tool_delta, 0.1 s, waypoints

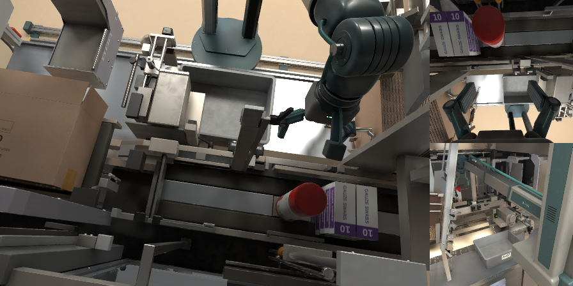R 186 518 188, -3 99 -17, -99 -1 15, 96. Camera 1691, 1 95 32, 100 -1 0

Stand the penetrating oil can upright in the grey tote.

R566483529501500500500
